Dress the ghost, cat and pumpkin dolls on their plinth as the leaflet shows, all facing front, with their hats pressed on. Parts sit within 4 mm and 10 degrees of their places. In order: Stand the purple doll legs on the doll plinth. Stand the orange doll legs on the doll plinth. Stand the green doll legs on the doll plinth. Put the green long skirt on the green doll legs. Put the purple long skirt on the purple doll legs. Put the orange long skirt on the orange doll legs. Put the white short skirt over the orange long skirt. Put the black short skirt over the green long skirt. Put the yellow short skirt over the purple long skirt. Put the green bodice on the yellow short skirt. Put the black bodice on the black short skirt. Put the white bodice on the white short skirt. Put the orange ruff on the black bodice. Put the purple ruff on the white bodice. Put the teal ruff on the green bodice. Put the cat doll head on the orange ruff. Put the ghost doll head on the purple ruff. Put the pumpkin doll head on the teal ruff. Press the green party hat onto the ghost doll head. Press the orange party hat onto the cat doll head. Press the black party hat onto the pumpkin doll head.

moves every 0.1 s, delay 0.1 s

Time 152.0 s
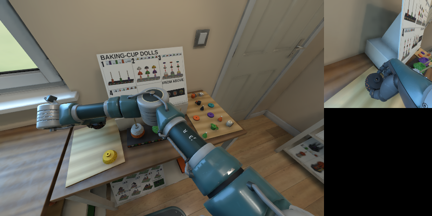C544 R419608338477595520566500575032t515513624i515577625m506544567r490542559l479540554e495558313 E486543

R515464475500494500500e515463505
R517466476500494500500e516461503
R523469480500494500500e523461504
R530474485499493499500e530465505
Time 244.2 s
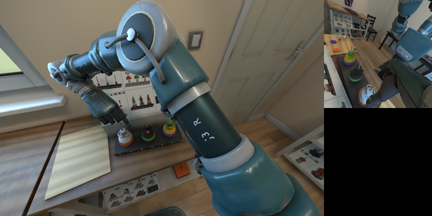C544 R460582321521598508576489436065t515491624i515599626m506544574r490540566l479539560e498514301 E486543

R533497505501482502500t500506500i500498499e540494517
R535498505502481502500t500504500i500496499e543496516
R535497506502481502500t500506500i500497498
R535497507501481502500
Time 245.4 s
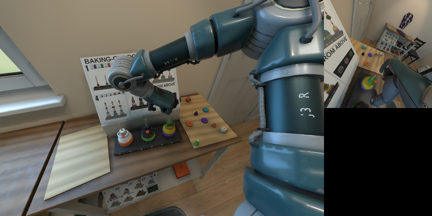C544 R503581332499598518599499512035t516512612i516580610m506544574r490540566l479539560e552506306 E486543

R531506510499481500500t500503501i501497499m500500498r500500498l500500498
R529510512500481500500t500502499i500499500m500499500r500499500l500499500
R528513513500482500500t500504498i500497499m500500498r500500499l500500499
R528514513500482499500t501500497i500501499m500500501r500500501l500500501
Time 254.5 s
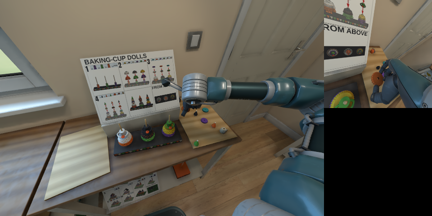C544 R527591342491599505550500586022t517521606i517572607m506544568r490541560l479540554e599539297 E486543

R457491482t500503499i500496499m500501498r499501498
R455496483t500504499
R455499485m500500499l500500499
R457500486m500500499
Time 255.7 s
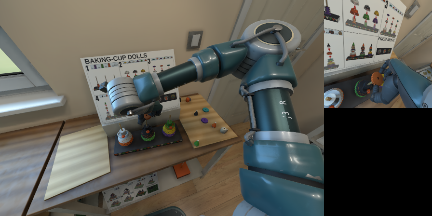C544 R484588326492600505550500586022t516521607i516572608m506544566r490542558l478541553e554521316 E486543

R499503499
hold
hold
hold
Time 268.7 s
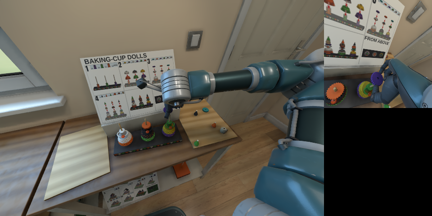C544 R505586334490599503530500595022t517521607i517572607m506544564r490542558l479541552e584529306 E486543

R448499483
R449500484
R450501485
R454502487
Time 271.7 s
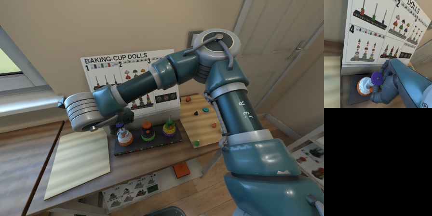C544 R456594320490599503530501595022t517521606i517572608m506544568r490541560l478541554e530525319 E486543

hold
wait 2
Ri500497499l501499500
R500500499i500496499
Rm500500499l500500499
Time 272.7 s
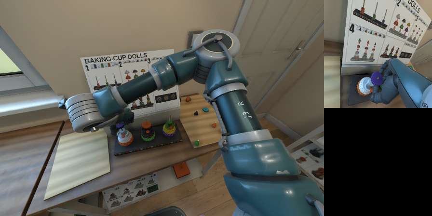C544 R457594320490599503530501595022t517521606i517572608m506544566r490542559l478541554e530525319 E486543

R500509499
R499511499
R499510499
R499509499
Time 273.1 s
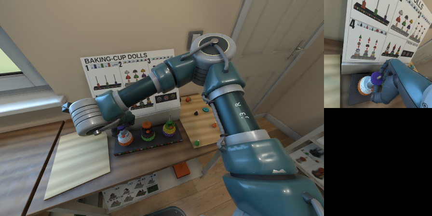C544 R457598320490599503530501595022t517521606i517572608m506544567r490542560l479541554e529527319 E486543

R500509499
R500508498
R500506499
R499504499
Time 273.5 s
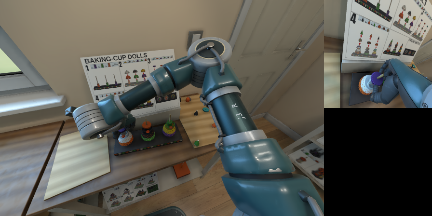C544 R457602320490599503530501595022t517521606i517572608m506544567r490542560l479541554e529529320 E486543

R499503499
R499502499
R500501499
Rt499501500i500498500m500500501
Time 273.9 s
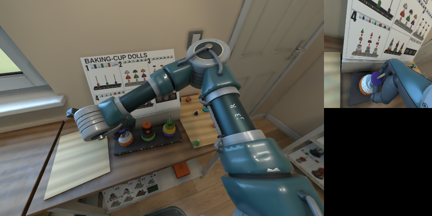C544 R457603320490599503530501595022t517521606i517572608m506544567r490542560l479541554e528530320 E486543

Rt500501500i500499500
Rt500499500i500501500m500500499
Rt500498500i500501500m500500499
Rt500498500i500502500
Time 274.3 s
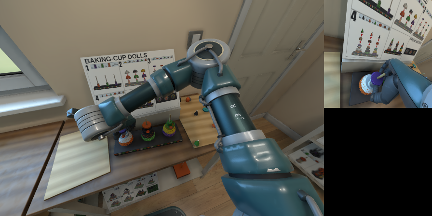C544 R457603320490599503530501595024t517520607i517573608m506544567r490542560l479541554e528530320 E486543

R499500499t499498500i500503500
Rt499497500i499503500
Ri500503500m500500501r500500501
Rm500499504r500500502l500499502
Ri500501500m500499505l500498503
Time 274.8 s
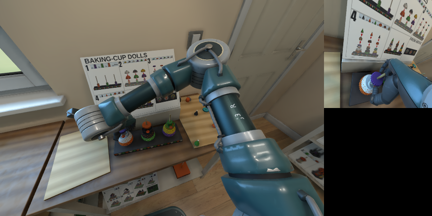C544 R457603320490599503530501595029t516517607i516577608m506544567r490542560l479541554e528530320 E486543

Rm500500505r500500502
Rm500500503r499500502l500500502
Rm500500502l500500502
Rr500500502
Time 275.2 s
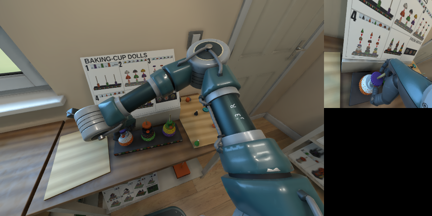C544 R457603320490599503530501595029t516516607i516577608m506544573r490542563l479539558e528530320 E486543

Rl500500501
Rr500499501
Rr500499501
R500499499
R500494499r500499501
R500487499
R499475499
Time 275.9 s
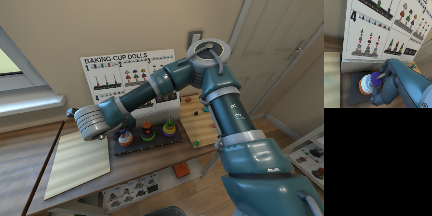C544 R457602320490599503530501595029t516516607i516577608m506543574r490541566l479539559e528529320 E486543

R502466499
R516465503
R532471508
R544481512
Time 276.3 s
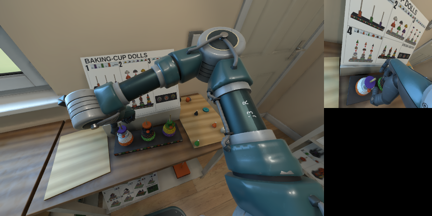C544 R460590321490599503530500595029t516516607i516577608m506543574r490540566l479539559e534523318 E486543

R548491513500501500500
R550498514
R550501514501501499500
R551501514501502499500e556508485
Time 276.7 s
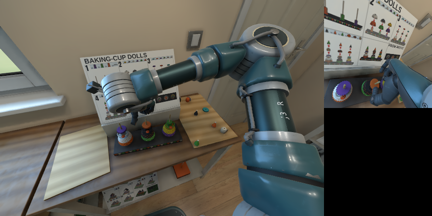C544 R479585327489599503531501595029t516516607i516577608m506543574r490540566l479539559e557523316 E486543

R552500513e556509480
R552499514500501499500
R551500515500501499500
R550501516500502499500
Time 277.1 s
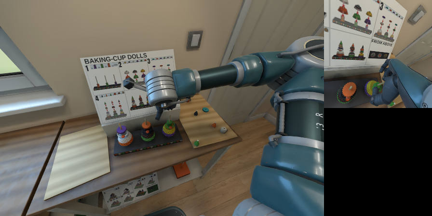C544 R502585333490599503532500595029t516516607i516577608m506543574r490540566l479539559e581528308 E486543

R550501516
R547503520501502500500
R544507524
R542511527e526519474
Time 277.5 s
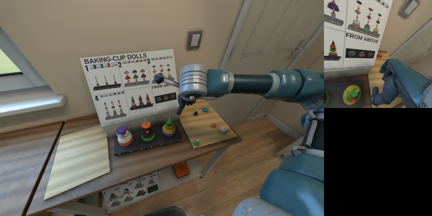C544 R523586341490599504534500594029t516516607i516577608m506543574r490540566l479539559e600537296 E486543

R542512529500501499500
R542513529
R542514529501502500500
R543515529501502500500
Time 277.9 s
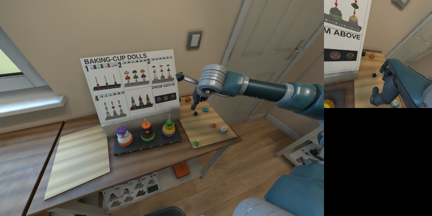C544 R541592354491599503535500594029t516516607i516577608m506543574r490540566l479539559e609545286 E486543

R542516529
R538520528501501500500
R534525527501502500500
R530528526
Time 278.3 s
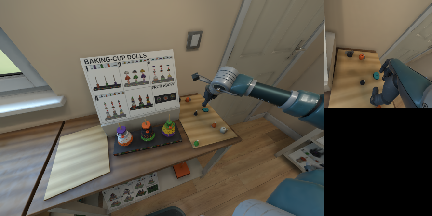C544 R559599367490599504537500593029t516516607i516577608m506543574r490540566l479539559e613551281 E486543

R526529524
R520529520
R513529515501501500500e495500508
R506528509
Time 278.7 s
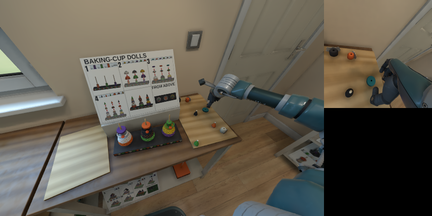C544 R571612377490599504538500592029t516516607i516577608m506543574r490540566l479539559e612553283 E486543

R502525504
R500522500
R498517499
R498511499
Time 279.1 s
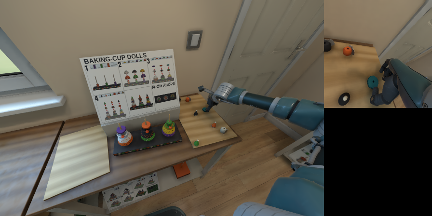C544 R573623380490599504539500592029t516516607i516577608m506543574r490540566l479539559e610553285 E486543

R499507499
hold
hold
R499499499
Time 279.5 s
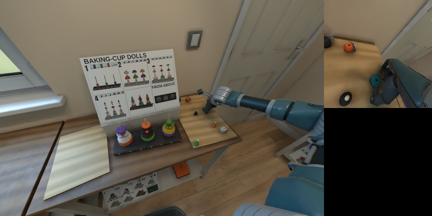C544 R573627380490599505539500592029t516516607i516577608m506543574r490540566l479539559e610554286 E486543

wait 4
R500502498
R500504498
R500505498
R500505498499501500500
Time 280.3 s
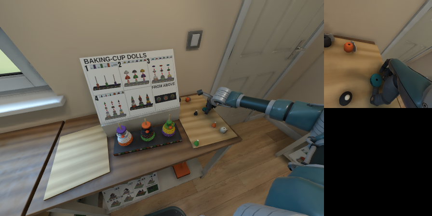C544 R573628380490599505539499592029t516516607i516577608m506543574r490540566l479539559e610554286 E486543

R500506498
R500505499500500500500
hold
hold
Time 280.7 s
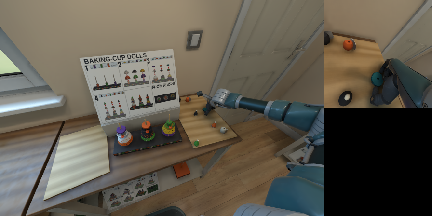C544 R573630380490599504540500592029t516516607i516577608m506543574r490540566l479539559e610555287 E486543

R499502499
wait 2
Rt501505500i501495500
hold
Ri500495500
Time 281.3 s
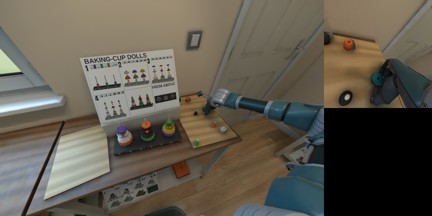C544 R573630380490599504540500592026t516518607i517575608m506543574r490540566l479539559e610555287 E486543

Rt500503500i500495500
Rt500499500i500499500
Rt500502499i501498499m500500498r500500498l500500499
Ri501497499m500500497r500500497l501500497
Rt499504499m500500497r500500497
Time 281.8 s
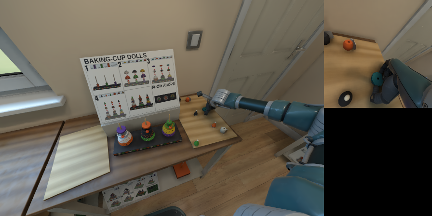C544 R573630380490599504540500592023t517520606i517572607m506544573r490540566l478539559e609555287 E486543

Rt500503500i500496500m500500497r500500497l501501497
R499499498t500503500i500495499m500500497r500500497
R499496498m500500497r500500497l500500498
R499492498m500500497r500500497l500500498
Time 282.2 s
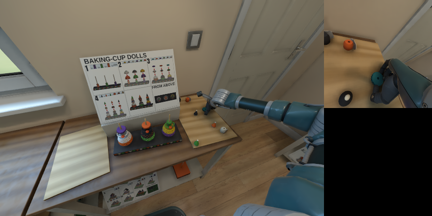C544 R573630380490599504540500592022t517521606i517572607m506544569r490540562l479540555e610555287 E486543

R499486499t500502499i501497499m500500497r500501498l500501498
R499480499m500501499l500501499
R499476499m500500501r500501500l500500501
R497472496r500501501
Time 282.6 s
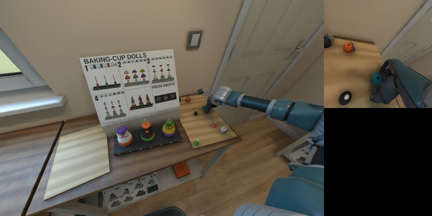C544 R573625379490599504540500592022t517521606i517572607m506544566r490541559l479540553e610554286 E486543

R492470491t500501500
R485469484500501500500
R478471477500502500500
R472471473500503500500
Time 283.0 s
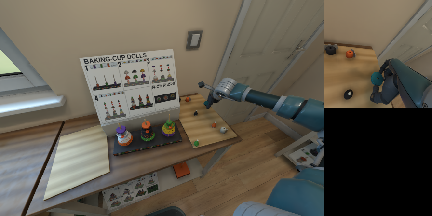C544 R570613376490599504540500592022t517521607i517572607m506544567r490542560l479540554e612553283 E486543

R470470471500503500500e500491498
R467471470499503500500m500500501
R464474468499503500500t500502499
R461478467499503500500t500503499i500496499m500500499r500500499
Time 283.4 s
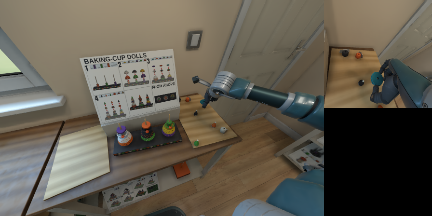C544 R558601364490599505544500590022t517521607i517572607m506544567r490542560l479540554e612550282 E486543

R460480468499503500500t500504499i500495499m500501498l500501499
R460480468m500501498r500501498
R460481468500502500500m500500498l500501498
R460485469500503500500e480479521
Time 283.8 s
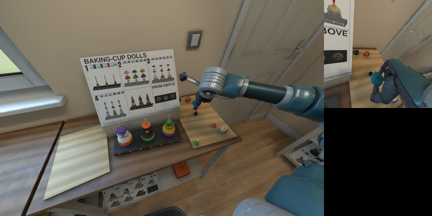C544 R542592351491599505548500588022t517521607i517571608m506544566r490542559l478541553e608545287 E486543

R459490470e475477523
R460495474
R463500477
R467502482499500500500
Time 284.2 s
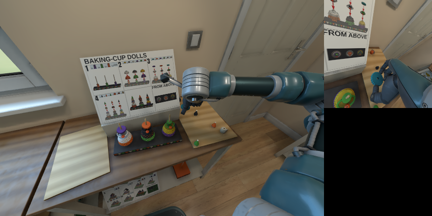C544 R525587339491599506550499587022t517521607i517571608m506544565r490542558l478541552e598536297 E486543

R470502487
R475502491i501496499
R480503493t499502499i500497499m500500501l501500501
R487504495m500500502r500499501l501499502
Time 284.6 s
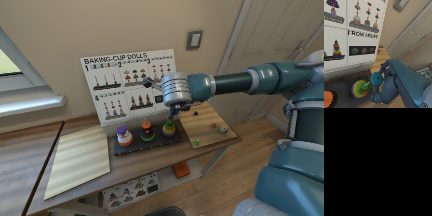C544 R513588333491599506550500586022t517521607i517571608m506544565r490542558l478541552e587531306 E486543

R493505497r500499502
R498504498t500502499m500500502
hold
hold
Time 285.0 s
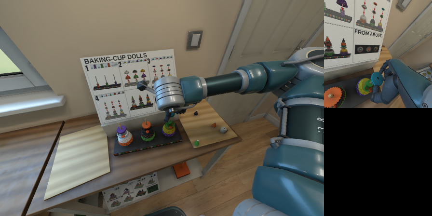C544 R510590332491599505550500587022t516521607i517572608m506544567r490541560l479540554e583531308 E486543

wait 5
R499500499
R499501499
R499503499
R499504499
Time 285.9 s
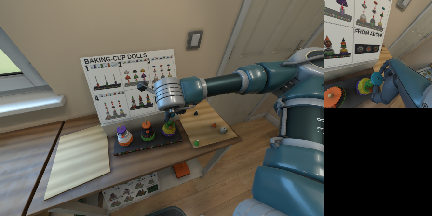C544 R510591332491599505550500587022t516521606i517572608m506544568r490541560l479540554e583531308 E486543

R499504499
R499504499
R499504499
R500504499
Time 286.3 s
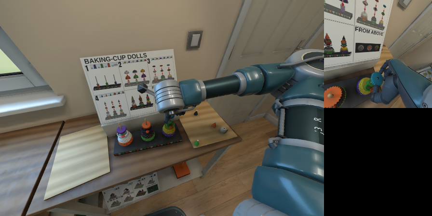C544 R510593332491599505550500587022t516521606i517572608m506544568r490541560l479540554e583532309 E486543

R500504498
R499503498
R499502499
hold
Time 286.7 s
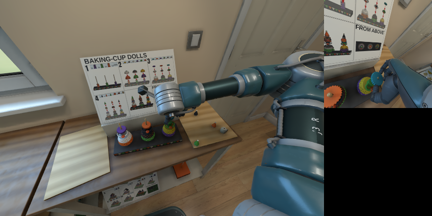C544 R510595332491599505550500587022t517521606i517572608m506544568r490541560l479540554e583533309 E486543

hold
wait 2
R499501499e500498499
R499504499
R500508499
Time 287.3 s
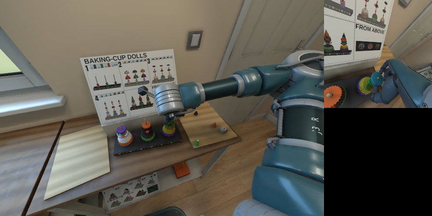C544 R510595332491599505550500587022t517521606i517572608m506544568r490541560l479540554e582533309 E486543

R500511499
R499511499
R499510499
R499509499
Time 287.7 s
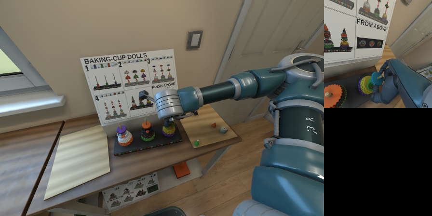C544 R510600332491599505550500587022t517521606i517572608m506544568r490541560l479540554e582535310 E486543

R500508499
R500506499
R500504498
R500503498
